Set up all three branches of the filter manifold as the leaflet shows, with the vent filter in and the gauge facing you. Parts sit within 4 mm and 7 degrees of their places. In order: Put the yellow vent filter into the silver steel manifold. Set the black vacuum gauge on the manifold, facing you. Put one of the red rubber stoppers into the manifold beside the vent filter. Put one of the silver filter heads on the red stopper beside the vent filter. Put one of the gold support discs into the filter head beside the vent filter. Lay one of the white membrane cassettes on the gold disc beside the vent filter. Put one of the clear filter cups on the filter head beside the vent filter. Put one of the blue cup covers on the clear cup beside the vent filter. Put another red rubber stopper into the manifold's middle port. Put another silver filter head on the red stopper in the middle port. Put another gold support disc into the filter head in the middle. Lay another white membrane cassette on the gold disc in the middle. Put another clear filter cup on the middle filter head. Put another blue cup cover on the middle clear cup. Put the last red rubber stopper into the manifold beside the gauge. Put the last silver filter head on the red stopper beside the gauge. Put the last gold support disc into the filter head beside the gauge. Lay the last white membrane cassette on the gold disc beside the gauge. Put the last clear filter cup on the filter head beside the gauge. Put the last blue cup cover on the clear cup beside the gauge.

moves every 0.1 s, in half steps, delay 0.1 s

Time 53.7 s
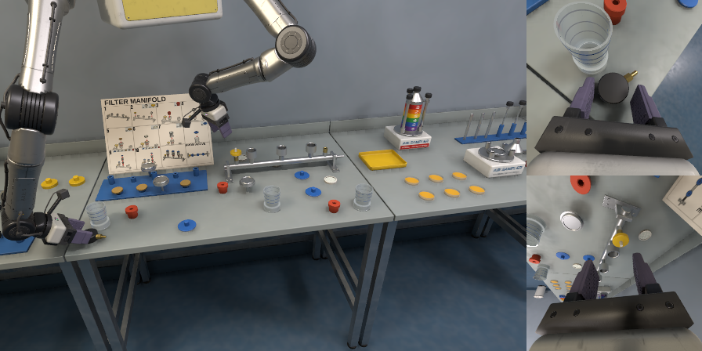C531 R460634542526594522436500577053e521556517 L361679460557564551567500425057e367574443

L512514512
L508510509
hold
hold
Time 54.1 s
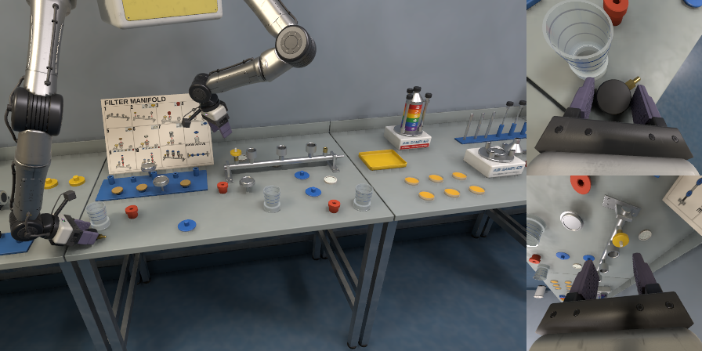C531 R460634542526594522436500577053e521556517 L363682462557564551567500426057e367576446

hold
L500500500500500500460
L500500500500500500460
L500500500500500500460
L500500500500500500460
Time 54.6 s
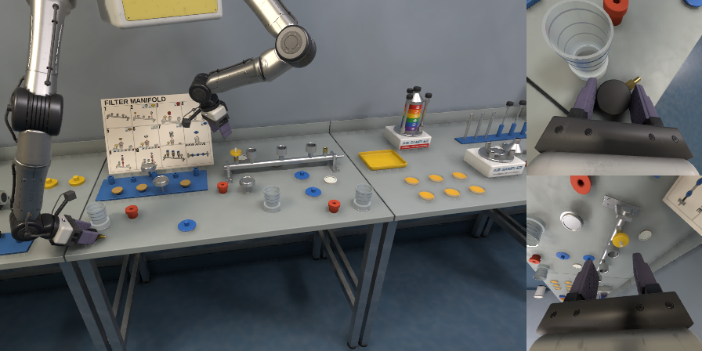C531 R460634542526594522436500577053e521556517 L363682462557564551567500425050e367576446

L500500500500500500490
L500500500500500500490
L500500500500500500490
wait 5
R502498503 L497486495
R506494506500498500500 L491470489
R508490509502496499500 L485450479
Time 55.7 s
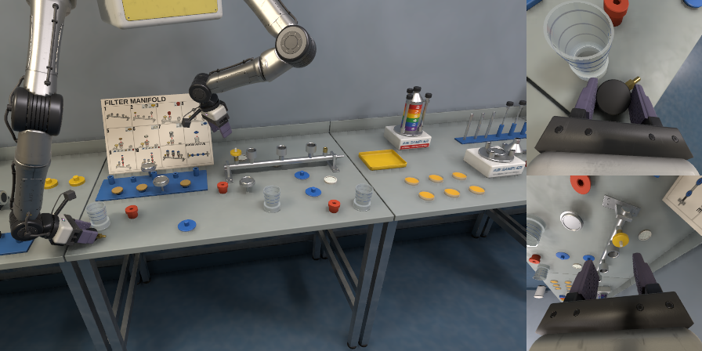C531 R460633542526594522436500577053e522556517 L363681462557564551567500425049e368575445

R508486514e513498513 L480434479500500500500
R510484517502496499500 L478426483
R512486516502496496500e520504525 L477428493499502503500
R512486516502496496500e521508530 L476436510498502504500
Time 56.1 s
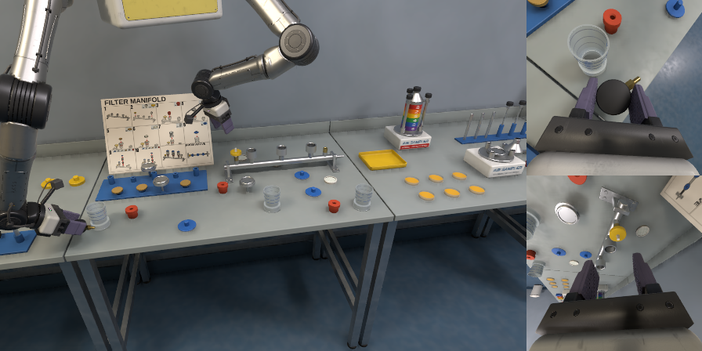C531 R462631545526594524434500575053e525555519 L359667458557565550566499425049e370564433

R510484517502496499500e521504530 L473444528496502505500
R512482519502496499500 L469452549494504509500
R510482517503496498500 L470456563493504511500
R510484517502496496500 L468458571493504511500e473474483
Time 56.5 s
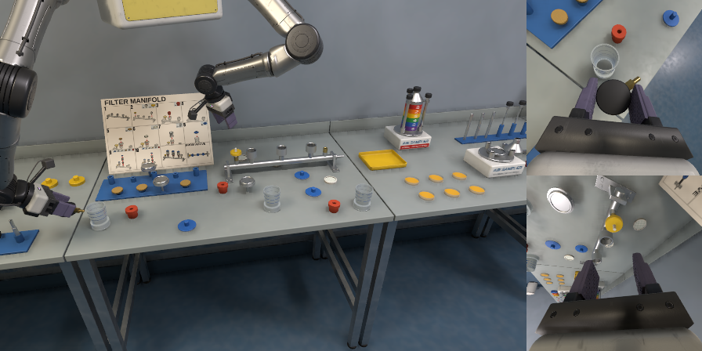C531 R465627548527593526432500573053e529556525 L353655464555570546564499424049e369554424

R510486517501496497500 L471458572493504511500
R509486515502496499500 L470458573491506512500
R512484516503494498500 L470458573490506511500
R512484516 L470458573490504511500
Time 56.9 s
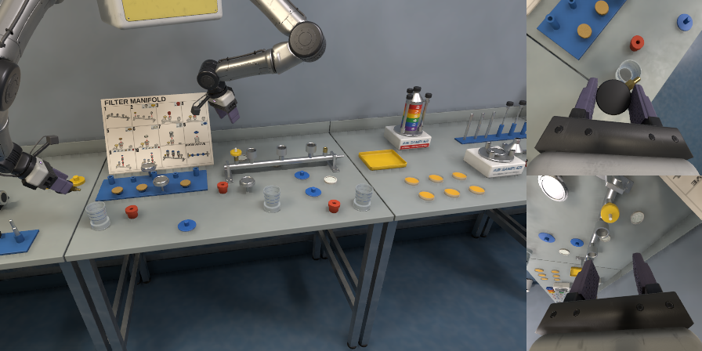C531 R467624552528592528429500571053e531555527 L347645479550578539561500421049e363550422

R509484515502496499500 L468460571491504512500
R510486513501496497500 L470464565493506511500
R510488513501496497500e510498517 L470468558494504509500
R506492510502498499500 L474474546495502508500
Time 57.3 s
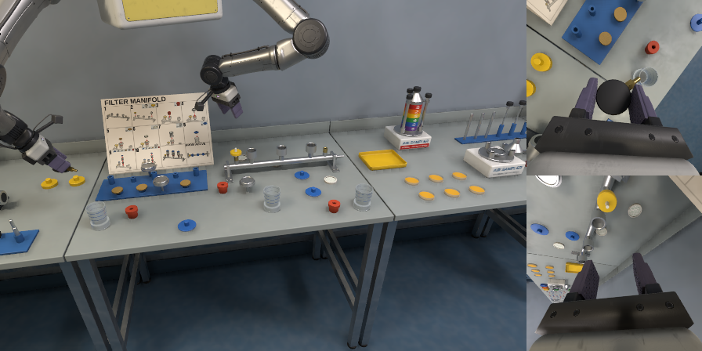C531 R470620555528591530427500568053e534553529 L340637495544584531558500419049e354550423

R504494507502498499500 L487484532496502505500
L495492515
R501498502
hold
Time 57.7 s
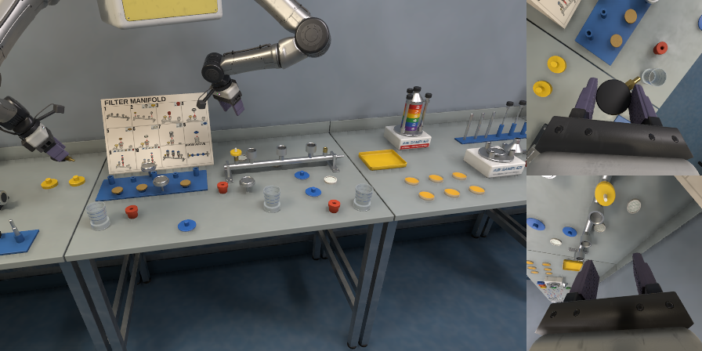C531 R471619557528591531426500567053e535553531 L336633502541587528557499418049e350552426

hold
hold
B499498500
B497494500
B495489500
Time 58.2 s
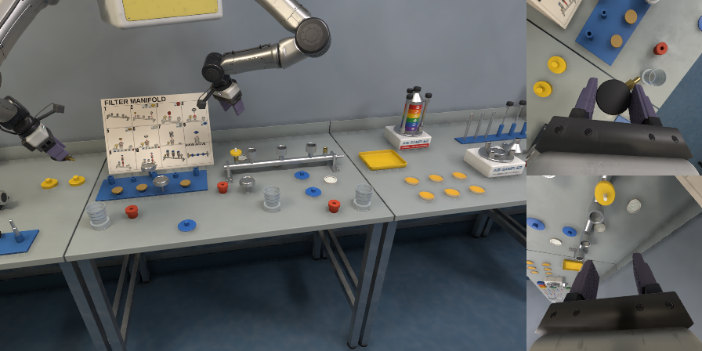C531 R471619557528591531426500567053e536553531 L337633502541587528557500418049e350552426

B492484500
B490479500
B488475500
B485471500
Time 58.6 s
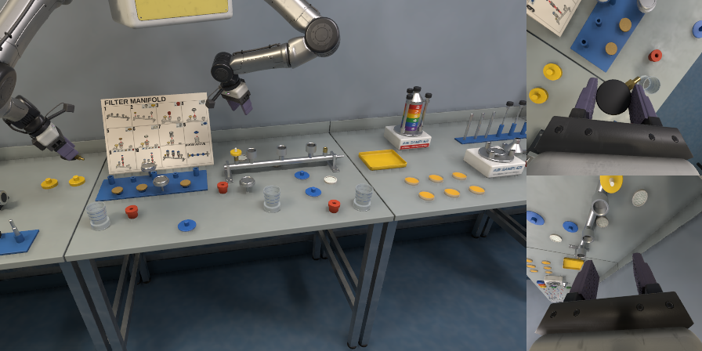C531 R480619558528591531426500567053e543553532 L345633504541587528557499418049e357552427

B484467500
B482463500
B480459500
B479456500
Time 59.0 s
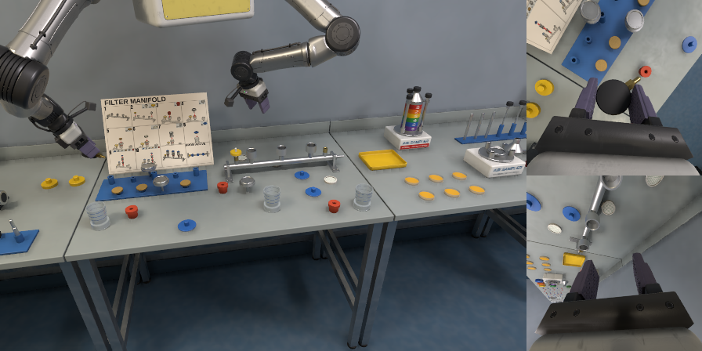C531 R496619561528591531426500567053e558553535 L362633507541587528557500418049e373552430

B477453500
L500500500 B475450500
B473446500
B472443501
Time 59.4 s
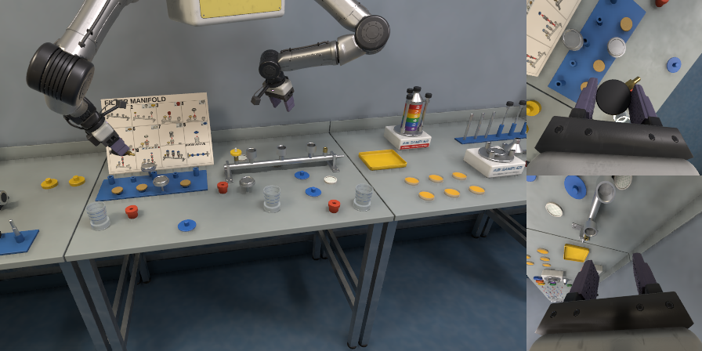C531 R520619565528591531426500567053e581553539 L385633510541587528557499418049e395552434

B471441501
B470440500
B470438500
B469436500
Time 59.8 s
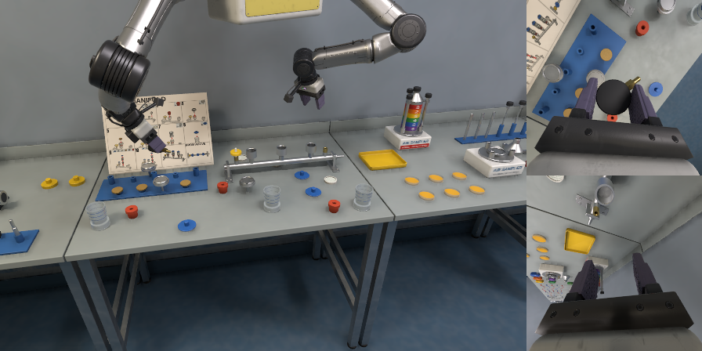C531 R548619570528591531426500567053e609553544 L414633515541587528557499418049e423552438

B468435500
B467434500
B467434500
B467433500
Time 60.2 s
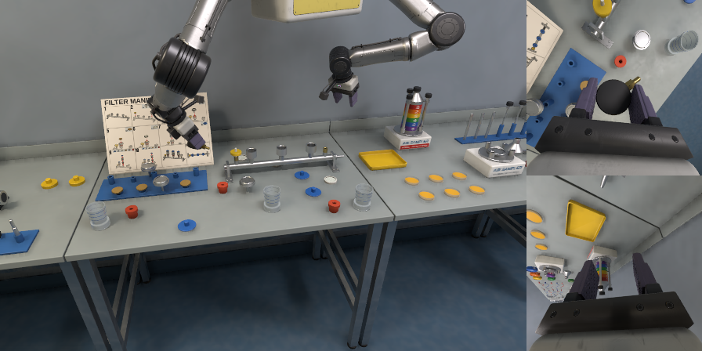C531 R580619576528591531426500567053e640553549 L445633521541587528557500418049e455552444

B467433500
B468434500
B468435500
B468436500
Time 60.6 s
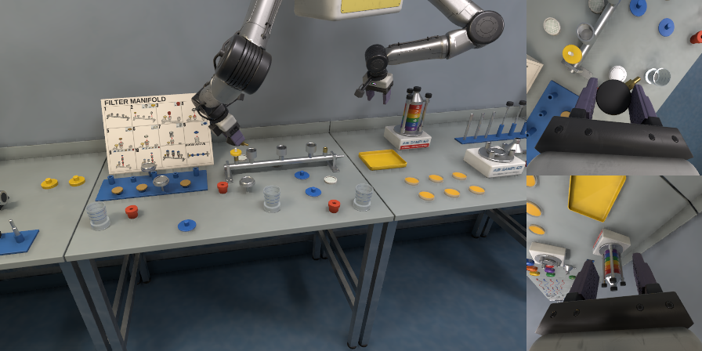C531 R612619581528591531426500567053e673553555 L478633526541587528557500418049e487552449

B469438500
B470439501
B472441501
B472443500
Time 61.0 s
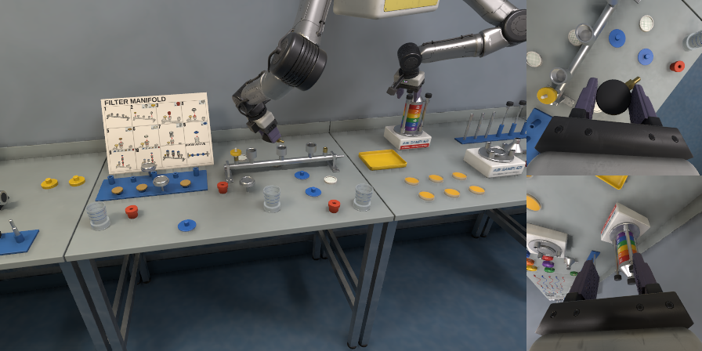C531 R642619586528591531426500567053e703553560 L508633531541587528557500418049e517552454

B473446500
B475449500
B476452500
B478455500
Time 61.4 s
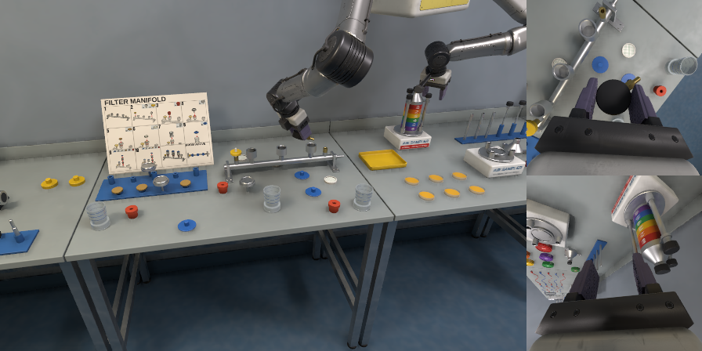C531 R668619591528591531426500567053e729553565 L534633536541587528557500418049e544552459

B480458500
B481462500
B483466500
B485470500
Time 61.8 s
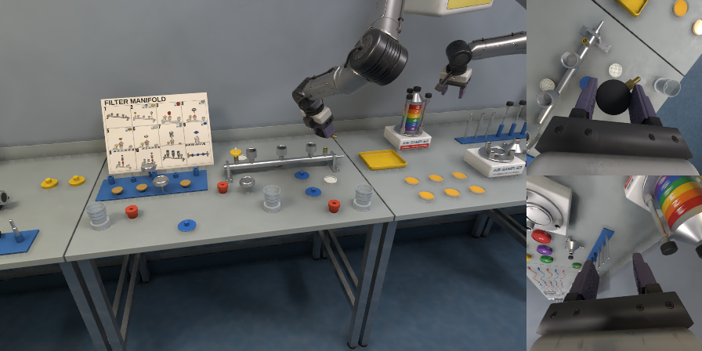C531 R687619594528591531426500567053e750553568 L553633539541587528557499418049e564552463

B487475500
B490479500
B492483500
B493488500
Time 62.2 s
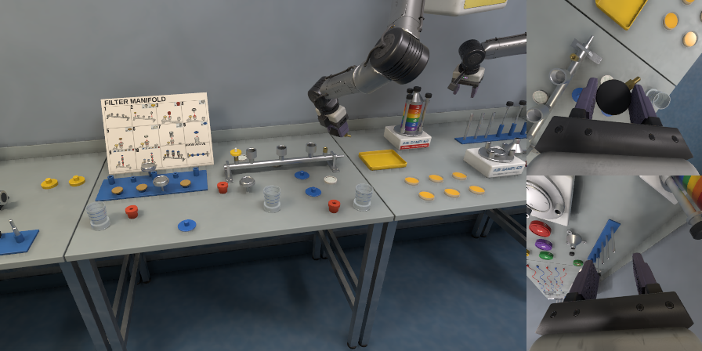C531 R699619596528591531426500567053e763553570 L565633541541587528557500418049e577552465

B496492500
hold
hold
hold
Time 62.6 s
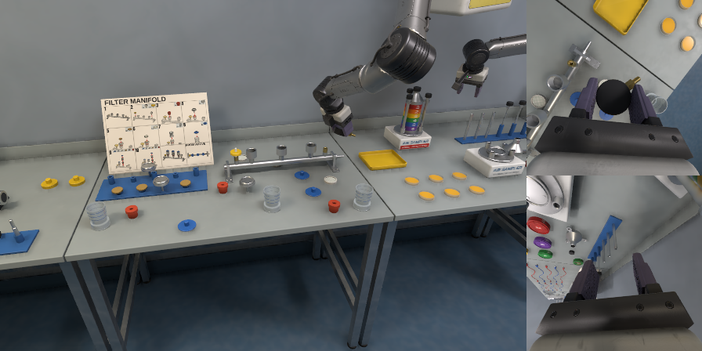C531 R702619597528591532426500567053e767553571 L568633542541587528557500418049e581552466

hold
hold
hold
L503500501500502500500
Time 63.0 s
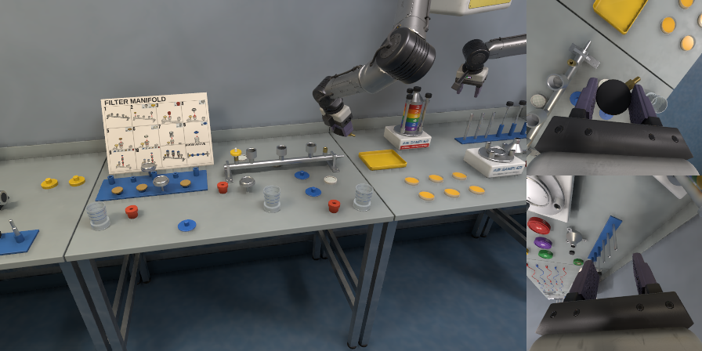C531 R702619597528591531426500567053e767553571 L568633542541587528557500418049e581552465

L507504507501506502500
L512506512501512502500
L517508516500516504500
L521510520501522506500e498518515
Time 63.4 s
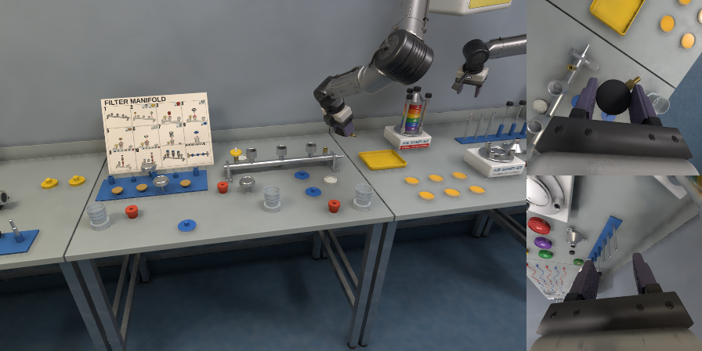C531 R702619597528591531426500567053e767553571 L570634543542587526552500415049e580553466

L526512524503526505500
L531512528503530505500
L533512531504534507500
L536514536505540509500e494532529
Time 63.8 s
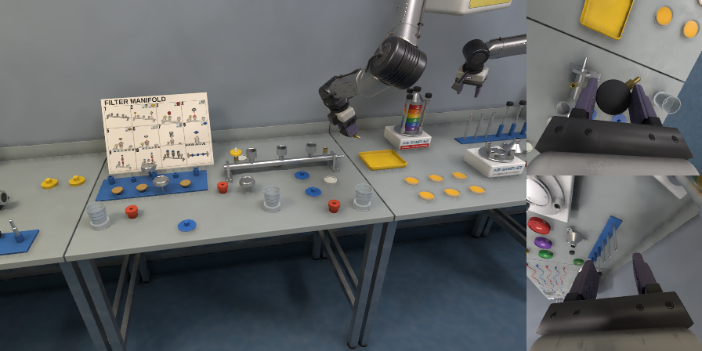C531 R702619597528591531426500567053e767553571 L576637549542589519533504406049e579557470

L542514538506546510500
L546512540508550509500
L544512541510554508500
L546512544512560509500
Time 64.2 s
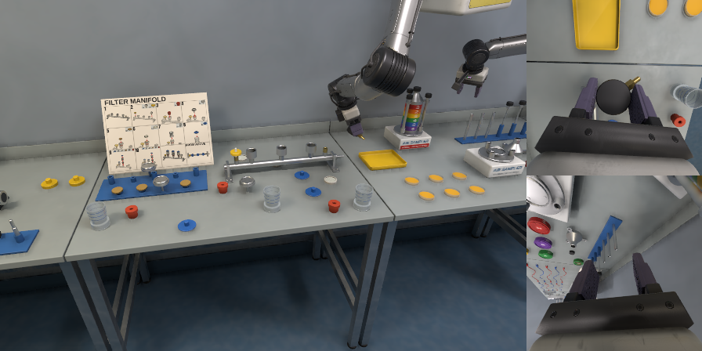C531 R702619597528591531426500567053e767553571 L585640557541591509497511401049e577564478

L552510546517568508500
L553508545519574507500
L553506545521582504500
L551504541523586500500
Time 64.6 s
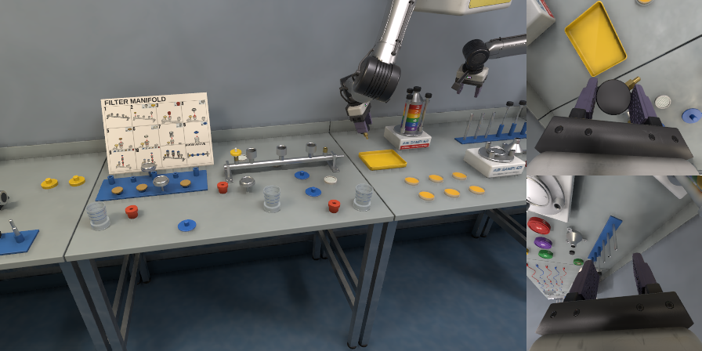C531 R702619597528591531426500567053e767553571 L597642567537593500446521419049e574572489

L546504537524588497500
L542502530524586493500
L537502526522586489500e465516561
L530502519519584486500
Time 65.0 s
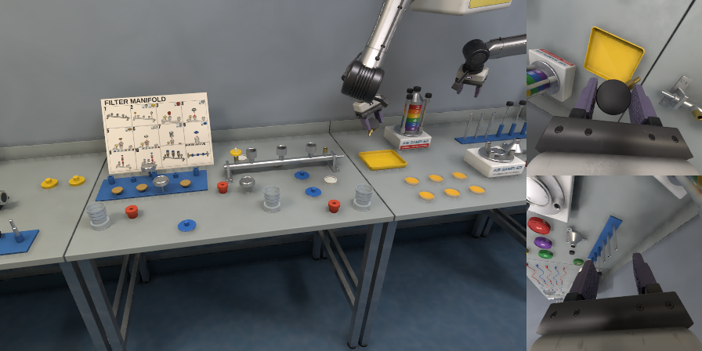C531 R702619597528591531426500567053e767553571 L607643575538592491410534474049e568578502

L524502513517582482500e464506560
L520502506515580479500
L513504502511580477500e463498562
L505504497509578476500
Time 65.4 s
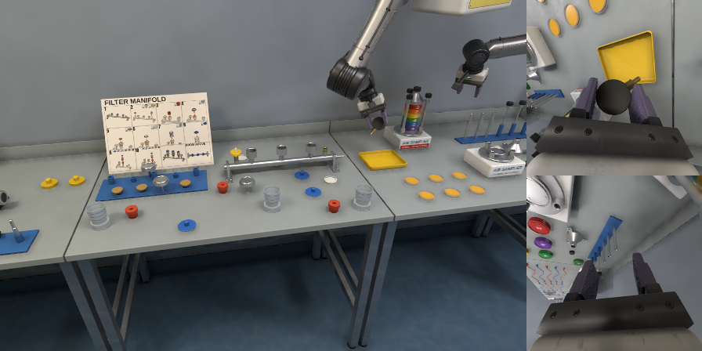C531 R702619597528591531426500567053e767553571 L612644577541589478418546535049e561579515

L497504495506576475500e465494566
L491506489500576474500e466492570
L478506488497574476500e468490571
L470506486494574475500e471486572
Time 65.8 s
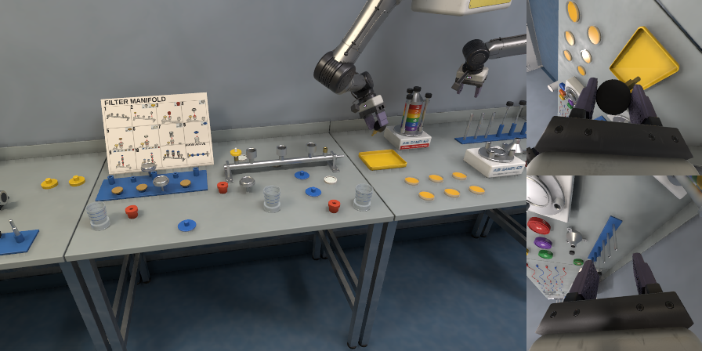C531 R702619597528591531426500567053e767553571 L611645575538582457461556573049e553578529

L460506485491574477500e474484572
L451504485488570481500e476482571
L441502487487568482500e476478568
L432500488485568483500e477474566
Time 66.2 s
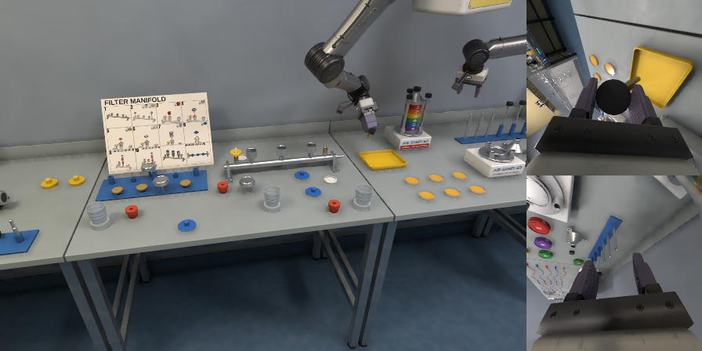C531 R702619597528591531426500567053e767553571 L601646572520573435513564576049e547575545

L425496489485564488500e478472560
L423494493485558491500e480470555
L422492496484554493500e481470549
L423490498486548497500e481470542
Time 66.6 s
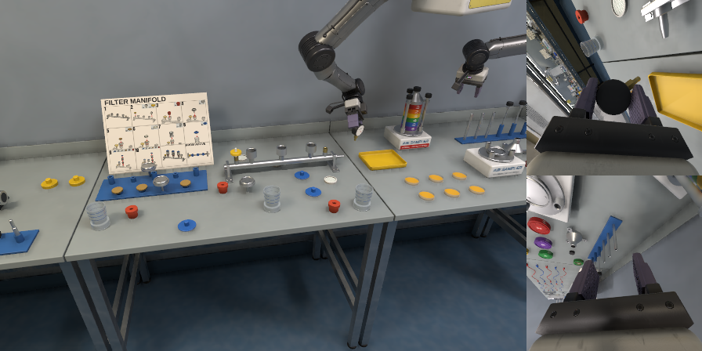C531 R702619597528591531426500567053e767553571 L585646570493564423550569552049e542569558

L426488498489542497500
L432486500489536497500e482470528
L437486501490532499500
L444486504493528500500e486474523
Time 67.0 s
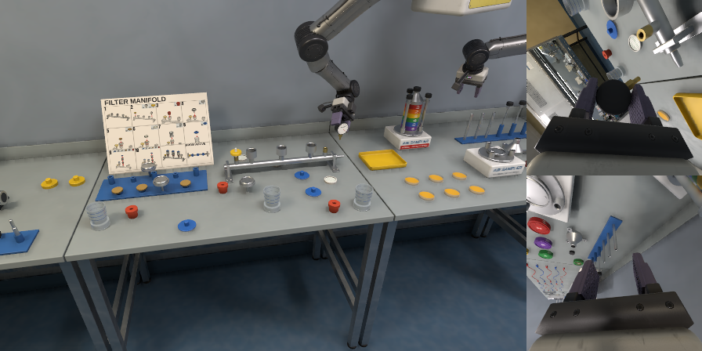C531 R702619597528591531426500567053e767553571 L569643570470557423564571528049e538562565

L453488500493522500500
L462488502494516501500
L471490502497512502500e490484511
L482494502498508501500
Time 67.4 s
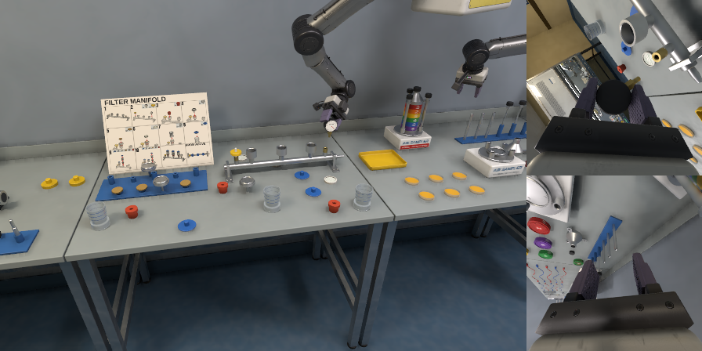C531 R702619597528591531426500567053e767553571 L559640570459553426567572515049e535557568

L492496502
hold
hold
L500508500
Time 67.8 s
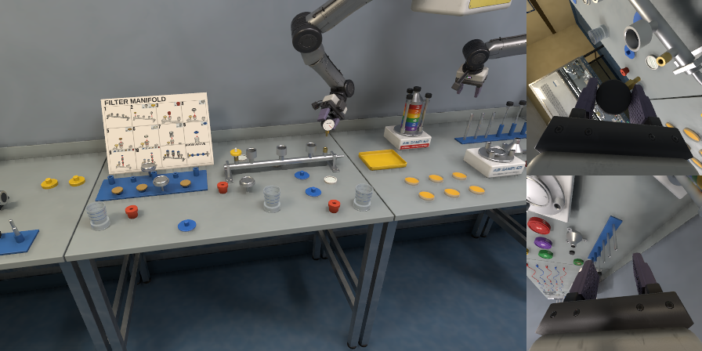C531 R702619597528591531426500567053e767553571 L557640570457553427568573513049e534556569

L500516500
L502526499
L500532500
L500534500
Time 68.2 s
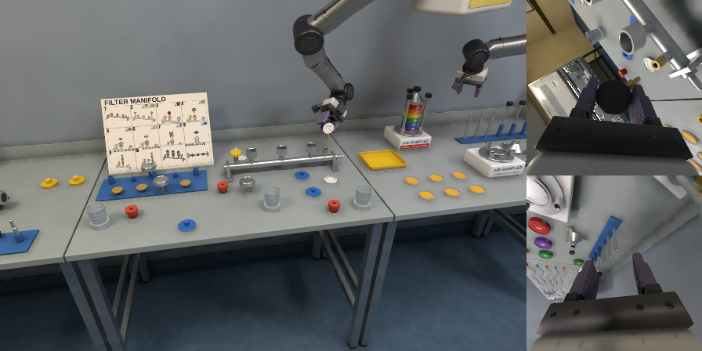C531 R702619597528591531426500567053e767553571 L558644570457553427568573513049e536558570

L500532500499502498500
L498526501
L497516499500500500500
L499508498
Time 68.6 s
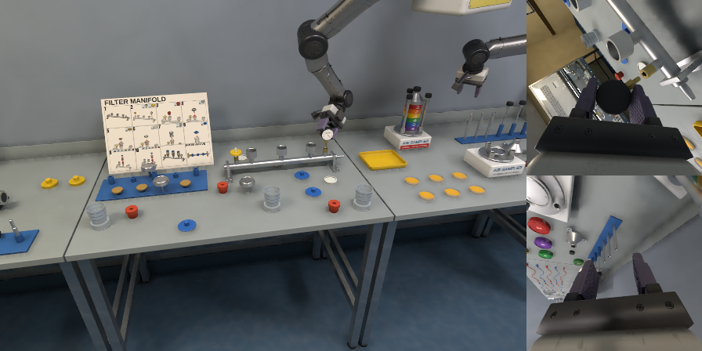C531 R702619597528591531426500567053e767553571 L557650570456553427568572511049e540561571

hold
hold
hold
L501500502
L502504503
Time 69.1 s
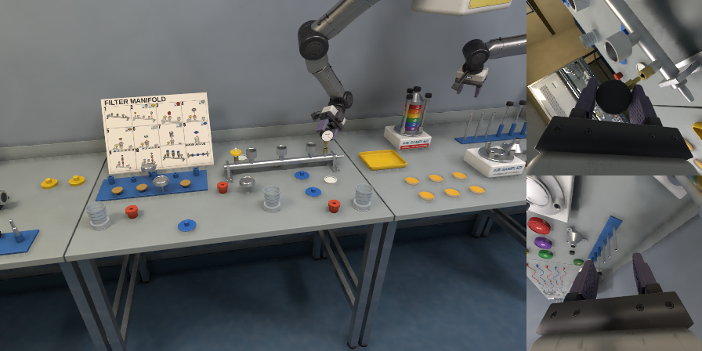C531 R702619597528591531426500567053e767553571 L557651570457553427568572512049e540562571

hold
L502504499
hold
hold
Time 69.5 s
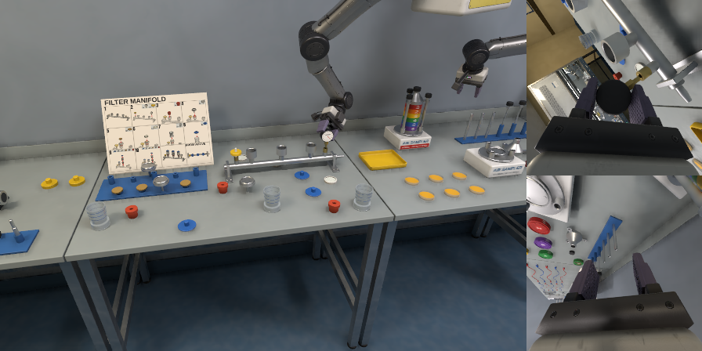C531 R702619597528591531426500567053e767553571 L558652570457553427568572512049e541563571

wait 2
L500502500
hold
L500504500
hold
L500504500
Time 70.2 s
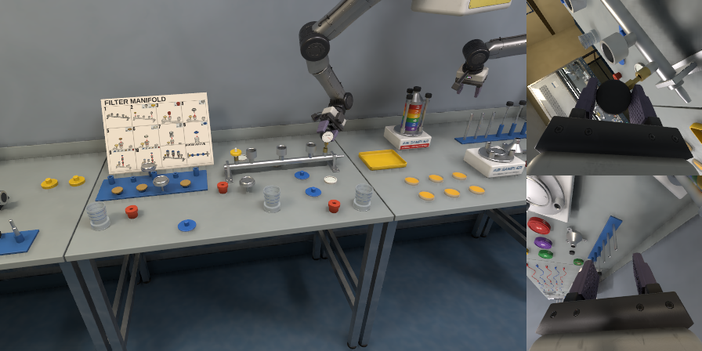C531 R702619597528591531426500567053e767553571 L558653570457553427568572512049e541563571

L500504500
L500504500
hold
L503502501
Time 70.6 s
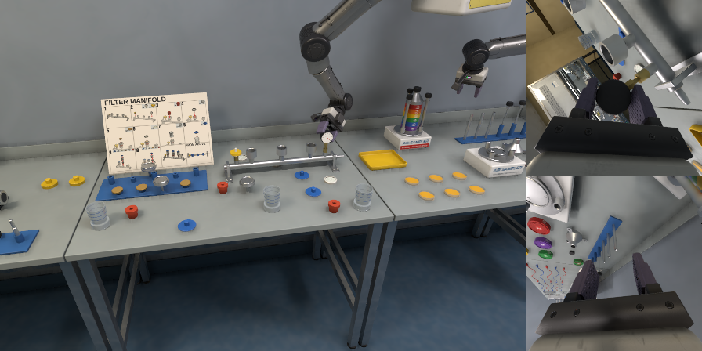C531 R702619597528591531426500567053e767553571 L557653570456553427568573512049e542564571

L503502501
L503504501
hold
L502502499
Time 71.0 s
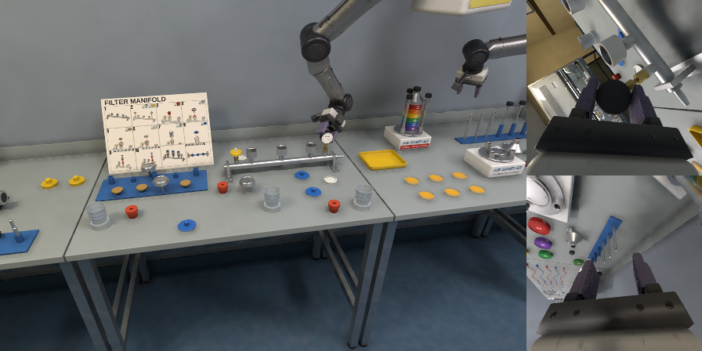C531 R702619597528591531426500567053e767553571 L557654570456552427568573512049e542564571

L502504499
hold
L503502501
L503502501
